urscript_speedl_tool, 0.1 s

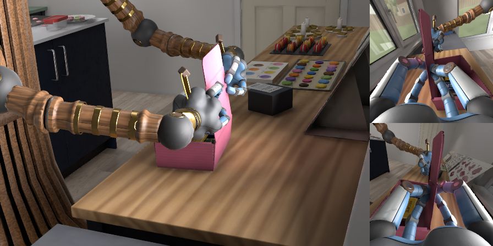R 49 432 1346, 32 8 94, 79 53 -31, 10, tips 0 -14 174, 18 1 171, 0 16 174, -14 -3 172. L 91 435 1513, -19 7 -98, -84 -53 13, 7, tips 0 6 176, 22 -3 173, 0 -21 175, -11 -2 175. Base. Camera 1411, -2 34 94, 100 5 0

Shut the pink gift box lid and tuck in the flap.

speedl(in_tool([-0.022, -0.024, 0.019, -0.13, 0.09, -0.33]), a=5) # right
rq_move(255) # right
set_thumb([0.000, 0.000, 0.000]) # right
set_index([0.000, 0.000, 0.000]) # right
set_middle([0.000, 0.000, 0.000]) # right
set_ring([0.000, 0.000, 0.000]) # right
speedl(in_tool([-0.009, 0.007, -0.015, -0.11, -0.02, 0.34]), a=5) # left
rq_move(255) # left
set_thumb([0.000, 0.000, 0.000]) # left
set_index([0.000, 0.000, 0.000]) # left
set_middle([0.000, 0.000, 0.000]) # left
set_ring([0.000, 0.000, 0.000]) # left
set_base([0.000, 0.000, 0.00])
